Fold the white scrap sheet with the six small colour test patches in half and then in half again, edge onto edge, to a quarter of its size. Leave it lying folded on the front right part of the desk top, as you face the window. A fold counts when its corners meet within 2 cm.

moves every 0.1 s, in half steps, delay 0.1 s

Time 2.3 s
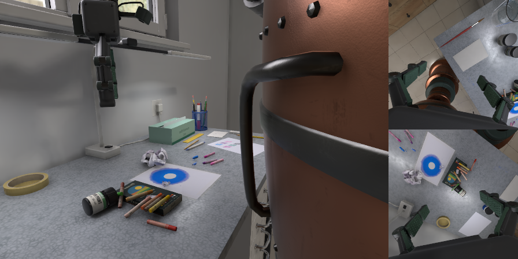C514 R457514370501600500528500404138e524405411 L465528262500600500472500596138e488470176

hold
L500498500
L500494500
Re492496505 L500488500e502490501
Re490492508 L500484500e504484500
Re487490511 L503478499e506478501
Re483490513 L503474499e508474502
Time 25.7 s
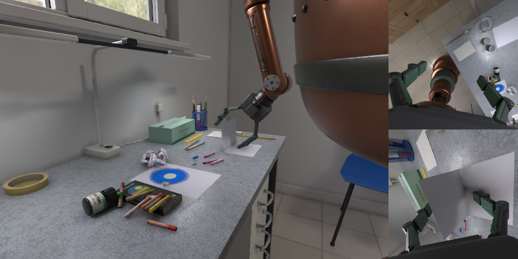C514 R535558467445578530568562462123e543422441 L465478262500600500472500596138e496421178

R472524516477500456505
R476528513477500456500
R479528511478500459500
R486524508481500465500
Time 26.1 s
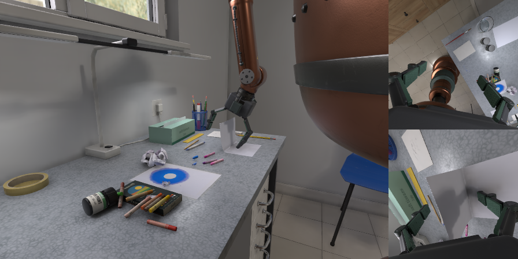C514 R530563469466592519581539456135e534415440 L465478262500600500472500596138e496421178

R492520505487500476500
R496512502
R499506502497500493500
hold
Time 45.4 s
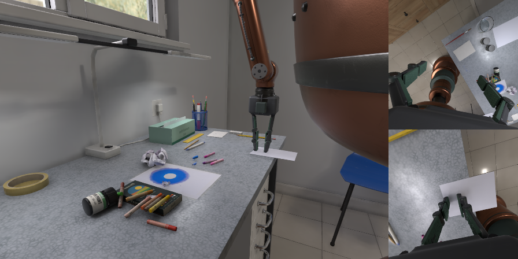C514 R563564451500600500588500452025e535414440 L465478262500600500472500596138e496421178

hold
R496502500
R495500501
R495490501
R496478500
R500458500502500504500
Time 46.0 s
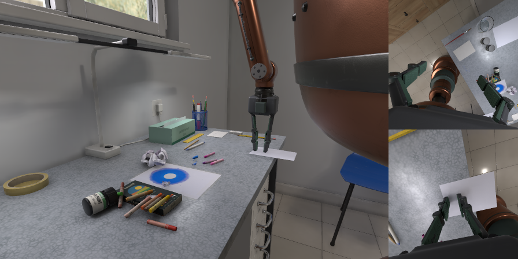C514 R562564452500600500588500452025e535413440 L465478262500600500472500596138e496421178

R508444495504500509508
R533444480512500523500
R564450464520500540513
R594462449525500548500
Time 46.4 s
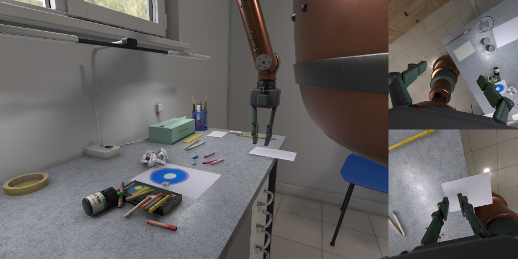C514 R563557451496600502588505452032e533408439 L465478262500600500472500596138e496421178

R612470441528500551507
R615476440529500552500
R614484438530502555500e669604494
R600498441533502562500e696614472
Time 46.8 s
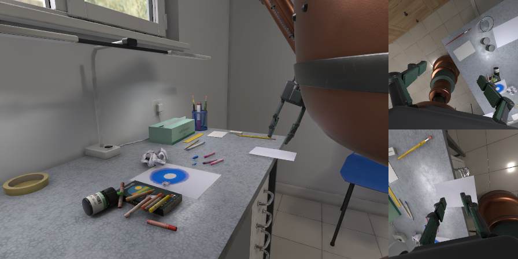C514 R579552443470594516583534455046e548416441 L465478262500600500472500596138e496421178

R589514448534502567500
R575532456539500572500
R561548464539500572500
R540562472537502566500
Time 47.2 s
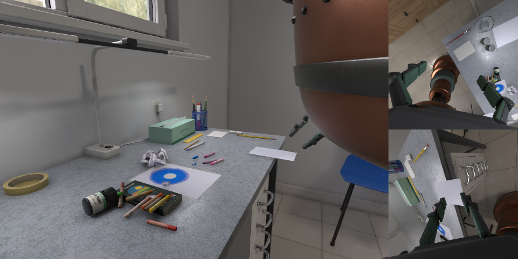C514 R594553435440574532565567464046e580435435 L465478262500600500472500596138e496422178

R516572484532502559500
R501574491528502547500
R492566498521502536500
R489550498514502523500
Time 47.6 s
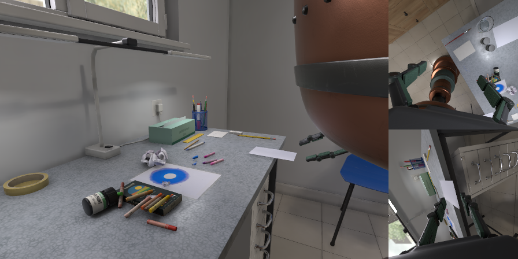C514 R599563433420542542537591479046e602461413 L465478262500600500472500596138e496422178

R491530499
hold
R500506500
hold
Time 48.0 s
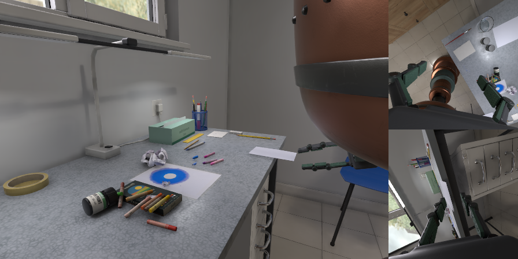C514 R597569432416531545527595485046e604473401 L465478262500600500472500596138e496422178

hold
R488500504
R475500511500502500500
R454500522
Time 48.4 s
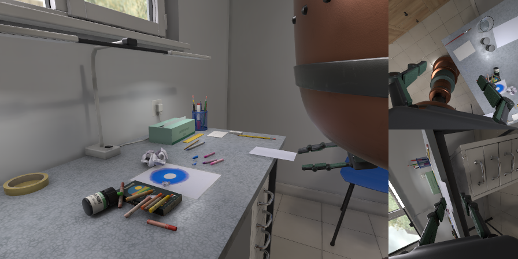C514 R597570432417531545527595485046e604473401 L465478262500600500472500596138e496422178

R441500528500504500497e465486542
R432500532e458484547
R431500533
R443500529500502500500
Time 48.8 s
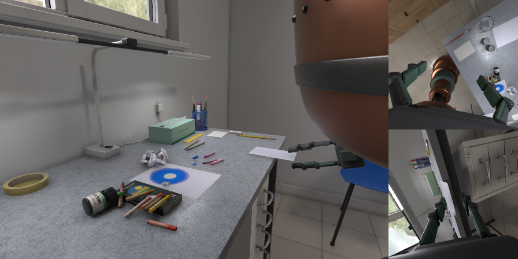C514 R589570436417531547527595485043e600471407 L465478262500600500472500596138e496421178

R457500521500502500487
R475498511
R487494506500500500478
R495492501
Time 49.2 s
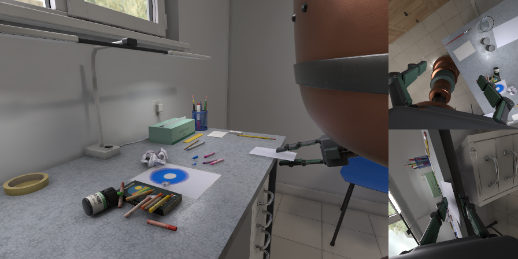C514 R581570440418531548527595484032e595469412 L465479262500600500472500596138e496421178

R497490501500500500484
R497490501
R498490503500500500493
R499492502
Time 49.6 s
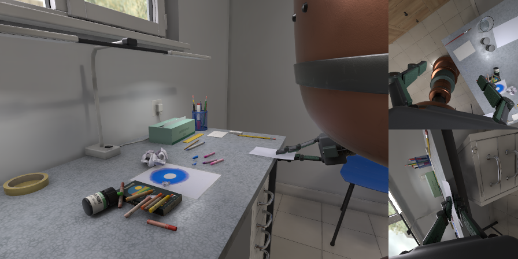C514 R580569441418531548527595484010e595468413 L465478262500600500472500596138e496421178

R499496502500500500495
hold
R500498500
hold
